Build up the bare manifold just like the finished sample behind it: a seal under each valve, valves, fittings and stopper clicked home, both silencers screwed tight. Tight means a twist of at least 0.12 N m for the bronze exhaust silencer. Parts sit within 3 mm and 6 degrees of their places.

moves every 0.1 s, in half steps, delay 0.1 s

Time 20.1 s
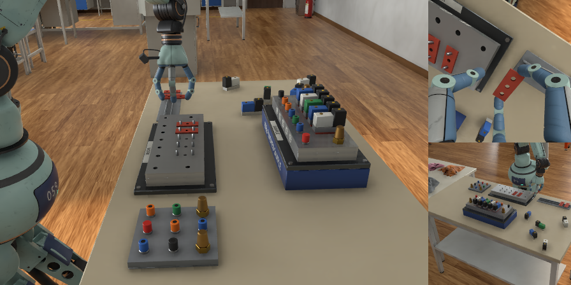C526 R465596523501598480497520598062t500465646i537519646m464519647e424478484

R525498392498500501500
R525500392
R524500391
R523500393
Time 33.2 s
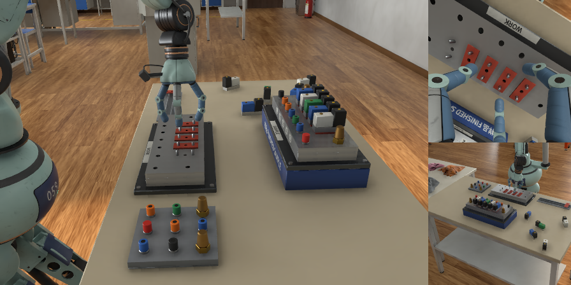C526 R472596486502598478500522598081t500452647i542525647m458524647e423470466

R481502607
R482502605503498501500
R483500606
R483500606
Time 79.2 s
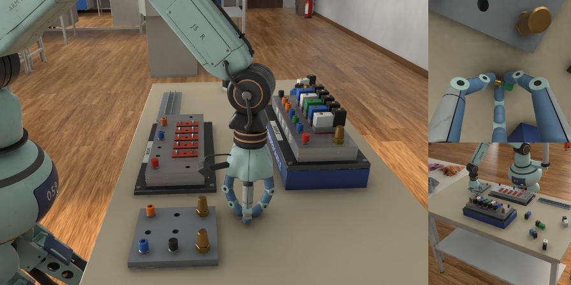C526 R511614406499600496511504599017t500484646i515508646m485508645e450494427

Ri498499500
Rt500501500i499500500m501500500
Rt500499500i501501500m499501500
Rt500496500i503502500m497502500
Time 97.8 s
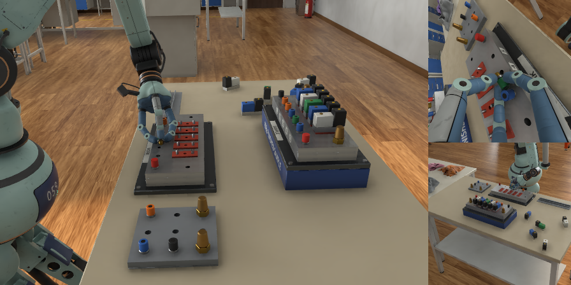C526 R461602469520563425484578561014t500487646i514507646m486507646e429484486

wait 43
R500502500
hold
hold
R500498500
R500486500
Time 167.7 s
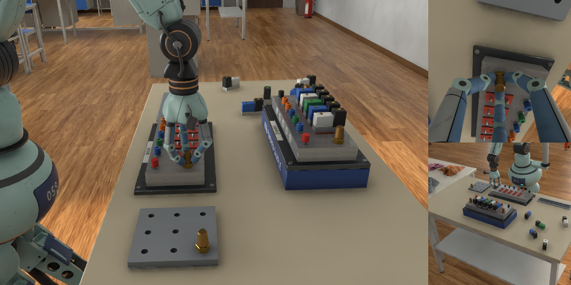C526 R480600439500600499405500531016t500484648i514508648m486508647e426469443

R500502500500540500500t500509495i488493493m510494494
R500502500500568500500t500512494i485491491m512492492
R500500500500590500500i485492492
R500500500499600498500t500512494i484491491m513491492
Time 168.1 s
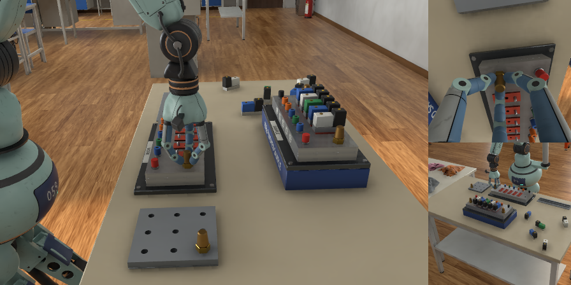C526 R480600439500600500423500564014t500485647i514507647m488507646e426469443

R498500501499606498500t500513494i482491490m515491491
R498498501500606500500t500515493i481490489m516490490
R500500500500604500500
R500500500500606500500m517490489
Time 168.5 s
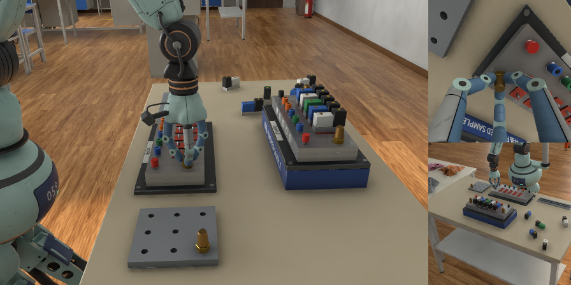C526 R480600439500600499492501600013t500485647i513507647m488507646e426469443

R498498501500604500500
R498500501500604500500
R499500503499604498500
R501498502499606498500
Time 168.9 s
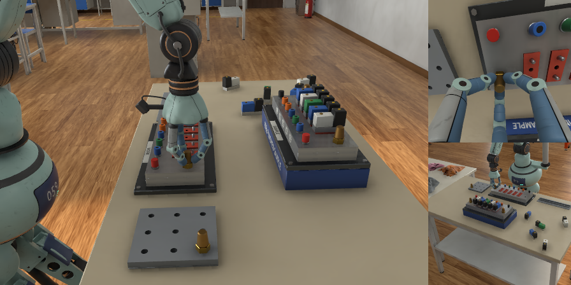C526 R480600438500600499565501576013t500485647i513508647m488507646e426469443

R500498500500604500500
R500500500500604500500
R501498502499604498500
R501498502499606498500
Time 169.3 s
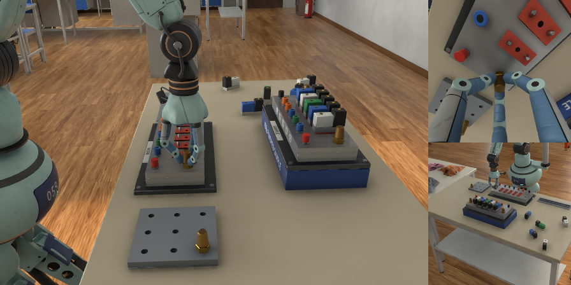C526 R480600438500600499600500507013t500485647i513508647m487507646e426470443

R501498502500606500500
R501498502500604500500
R500498500499604498500
R500498500499602498500
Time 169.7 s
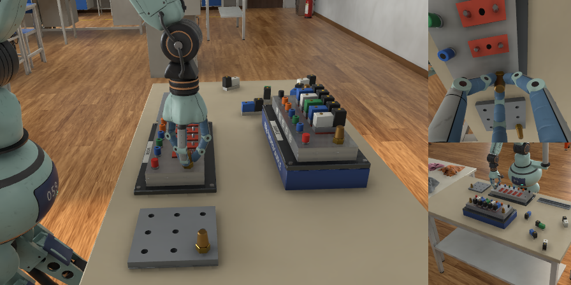C526 R480600439499600499574500433013t500486647i513508647m487507647e426470443

R501498502499604498500
R501498502499604498500
R500498500499606498500
R500498500500604500500
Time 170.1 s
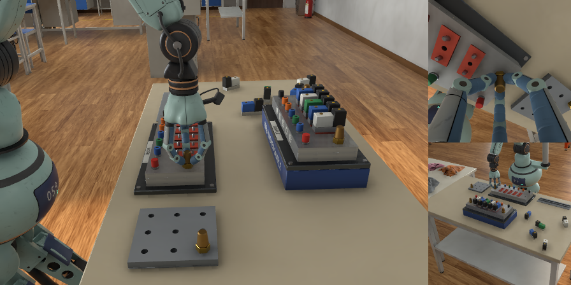C526 R480600439500600499503499400013t500486647i513508647m487507647e426469443

R500498500500604500500
R500498500499606498500
R500498500499604498500
R500498500500604500500
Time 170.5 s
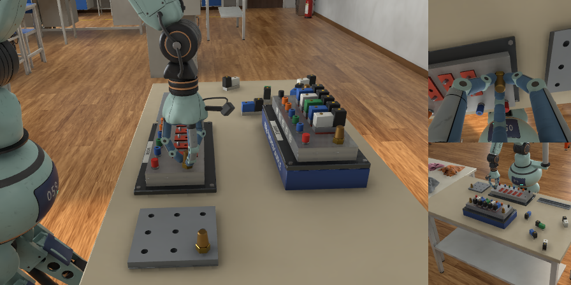C526 R480600439500600500431500427013t500486647i513508647m487507646e426469443

R500498500500606500500
R500498500500582500500
R500498500500538500500
R500498500498510501500t500512494i485490491m515490491
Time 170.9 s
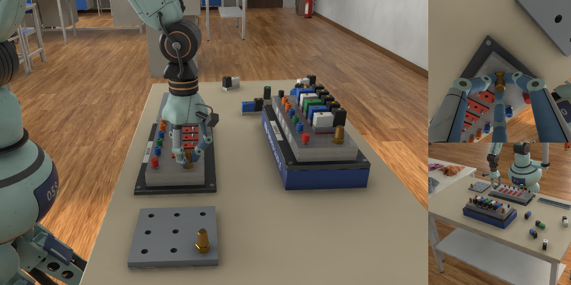C526 R480600439500600500401500485013t500486647i513508647m487507646e426469443

Rt500510495i488491493m512492493
hold
hold
Ri487492493
hold
hold
R500496500
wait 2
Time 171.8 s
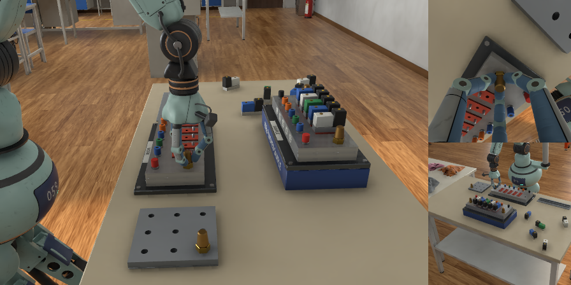C526 R480600439500600499401500486014t500485647i513508647m487507647e426469443

R500496500500494500500t500508497i490494495m509494495
R500494500502482499500t500503499i497498499m503498499
R500496500502454499500t500499500i501500500m499501500
R500498500500424500500t500497500i503501500m498502500
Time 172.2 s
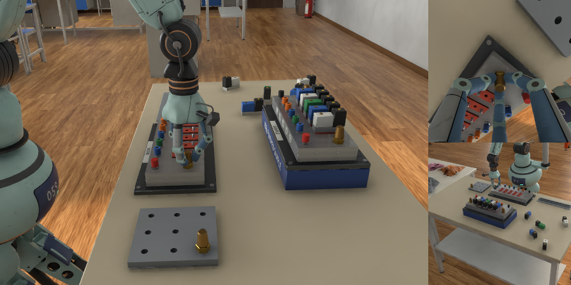C526 R480600439500600500403500475015t500485647i514509648m486507647e426469443

R500500500500404500500t500495499i505502499m496503499
R500502500500394500500t500490499i509504499m492506499
R500502500501394502500t500492499i507503499m493504499
R498502501501394502500t500495500i504502500m495503500
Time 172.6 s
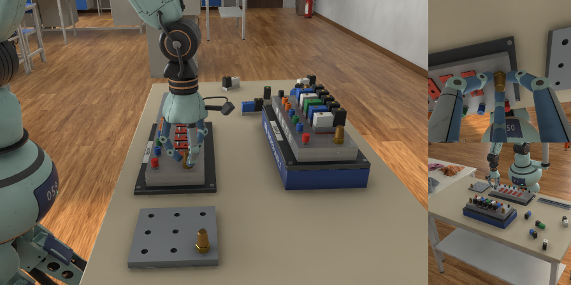C526 R480600439500600500445500417029t500477646i520511647m481511646e426469443

R500502500500392500500m499501500
R500502500500390500500
R500502500500392500500
R500502500501392502500
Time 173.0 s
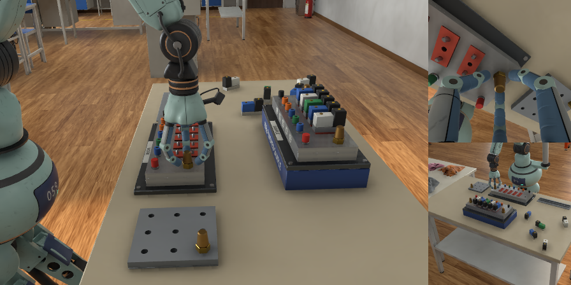C526 R480600439500600499523499403035t500474646i522513647m478513646e426469443

R500502500501392502500
R500502500500394500500
R500502500500394500500
R500502500501394502500
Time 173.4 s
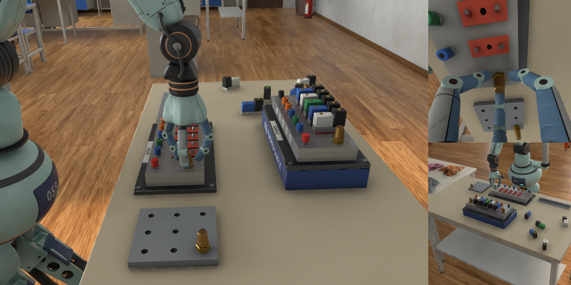C526 R480601439500600499587500451035t500474646i522513647m479513646e426470443

R500502500501392502500
R500502500500390500500
R500502500500394500500
R500502500501394502500
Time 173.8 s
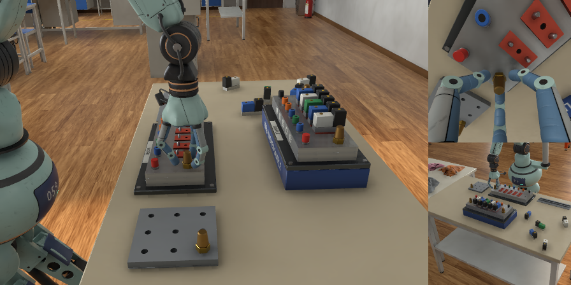C526 R480601439500600499596500530035t500474646i522513647m479513646e427470443

R500502500501392502500
R500502500500390500500
R500502500500392500500
R500502500500392500500
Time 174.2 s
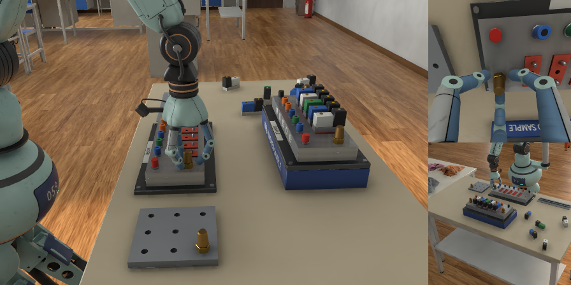C526 R480602439500600499543500590035t500474646i522513647m479513646e427470443

R500502500500394500500
R500502500501394502500
R500502500501394502500
R500502500500400500500
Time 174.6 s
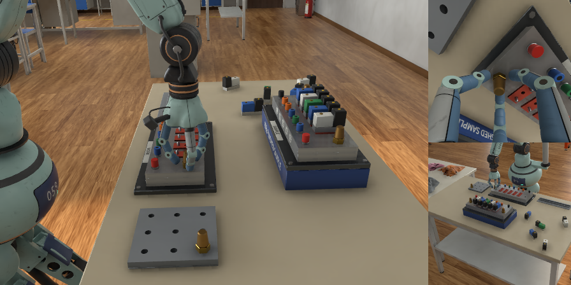C526 R480602439500600500464500593035t500474646i522513647m479513646e427470443

R500502500500438500500
R500500500500476500500
hold
hold
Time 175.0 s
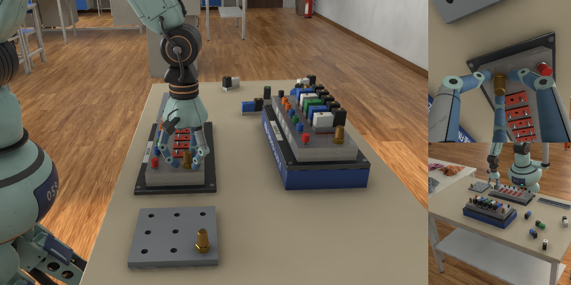C526 R480602439500600500431500573035t500474646i522513647m479513646e428470443

hold
hold
R500502500
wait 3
Rt500505500i495497500m503498501
hold
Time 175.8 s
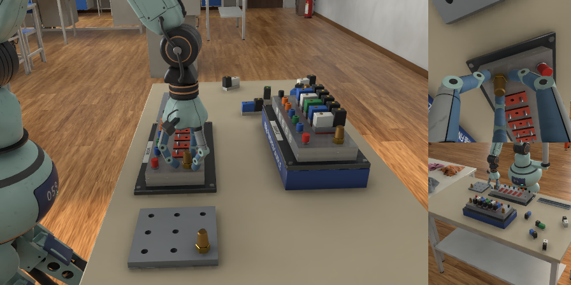C526 R480602439500600500431500573035t500474646i522513647m479513646e428471443

Rt500505500i495497500m504497500
Rt500505500i495497500m505497500
Rt500505500i495497500m505497500
Rt500505500i495497500m505497500
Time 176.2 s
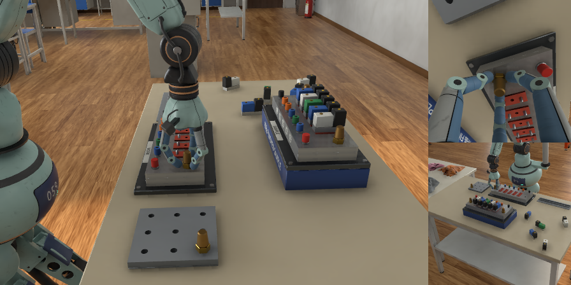C526 R480602439500600500431500573023t500480646i517509647m482510647e428471443

Rt500499500i499500500m505497500
Rt500502499i497498498m502499499
Rt500508496i490494494m509495495
Rt500513494i484491491m514492491
R500500500500508500500
